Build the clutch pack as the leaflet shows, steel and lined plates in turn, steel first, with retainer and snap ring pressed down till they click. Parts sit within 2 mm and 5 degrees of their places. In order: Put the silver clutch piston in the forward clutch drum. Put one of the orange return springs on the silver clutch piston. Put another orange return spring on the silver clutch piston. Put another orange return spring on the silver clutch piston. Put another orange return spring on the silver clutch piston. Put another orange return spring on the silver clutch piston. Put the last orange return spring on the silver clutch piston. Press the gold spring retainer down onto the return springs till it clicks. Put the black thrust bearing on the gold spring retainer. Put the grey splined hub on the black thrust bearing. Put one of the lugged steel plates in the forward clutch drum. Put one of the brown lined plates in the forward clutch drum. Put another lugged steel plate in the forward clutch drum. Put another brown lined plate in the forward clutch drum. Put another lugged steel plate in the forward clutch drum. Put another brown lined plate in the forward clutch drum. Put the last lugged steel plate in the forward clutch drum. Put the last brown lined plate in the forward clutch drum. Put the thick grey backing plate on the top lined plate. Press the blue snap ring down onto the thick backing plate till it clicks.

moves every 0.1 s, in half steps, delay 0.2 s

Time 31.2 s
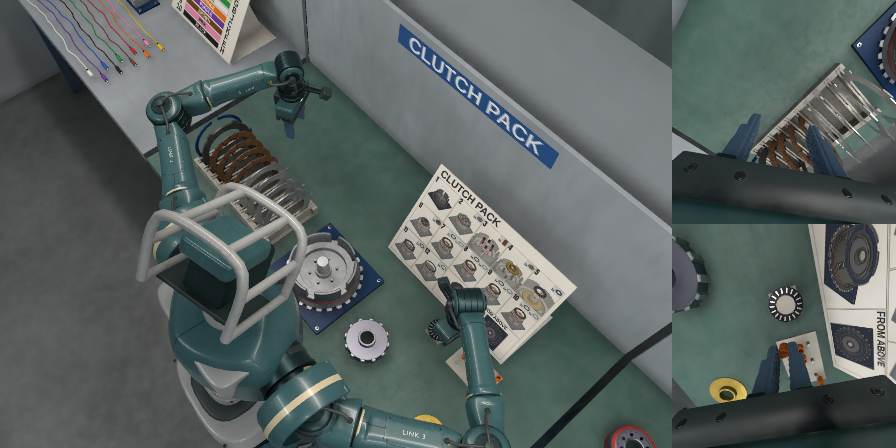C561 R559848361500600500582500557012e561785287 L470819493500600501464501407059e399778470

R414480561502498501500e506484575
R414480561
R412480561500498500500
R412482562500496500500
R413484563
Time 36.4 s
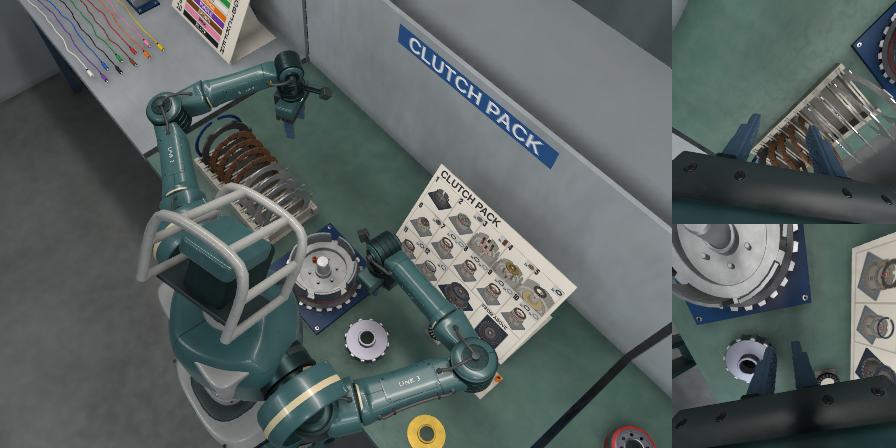C561 R526844384500600501575500566020e561782317 L470819493500600501464501407059e399779470

R590518439498498499500
R588518438498498499500
R588520439500498500500e496504421
R588520439500496500500e492500424
R590518439
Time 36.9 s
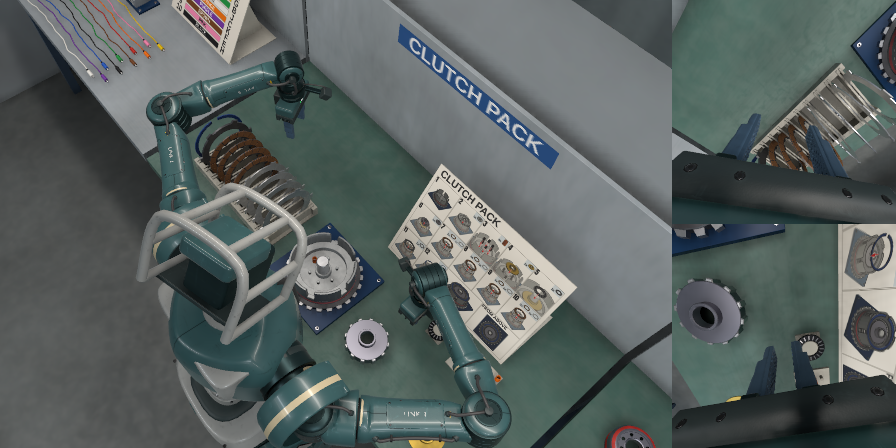C561 R550849368500600500574500567020e563785294 L470819493501600501464501407059e399779470

R588518438498498499500
R588520439
R580526445500498500500
R570532451
R543538468
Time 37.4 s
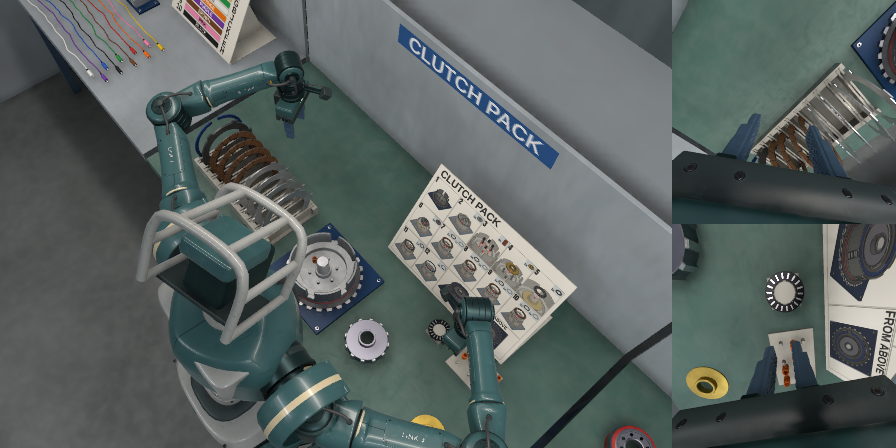C561 R573854352500600500572500569020e560787279 L470819493500600501464501407059e399779470

R520544488499500497500
R504546497
R500540500
R500524500
hold
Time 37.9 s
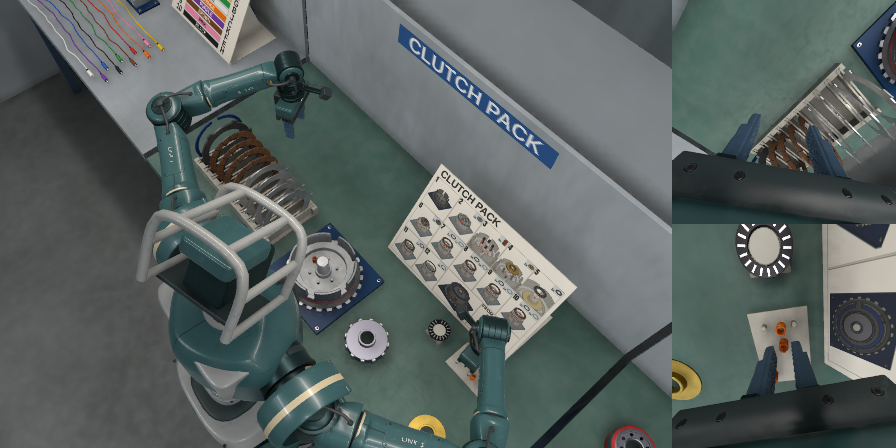C561 R579865348501600500572500569020e559791278 L470819493500600501464501407059e399779470

hold
R500500500
R500500500500500500489
hold
hold
hold
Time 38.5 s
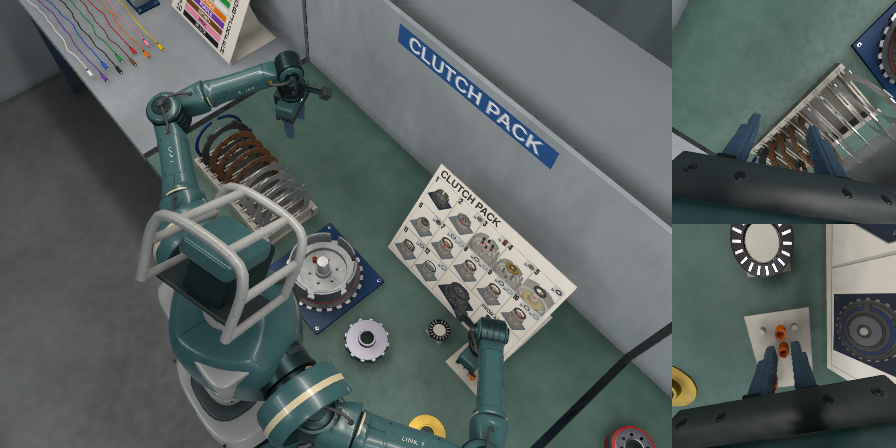C561 R579866348501600500572500569013e559791278 L470819493500600501464501407059e399779470

hold
R500500500500500500497
R500500500500500500497
R500500500500500500497
R500500500500500500505
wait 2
R500470500
R496442503e499474493
R476428517e502470501
R450436531e505474512
R427452546500502500500e507480526
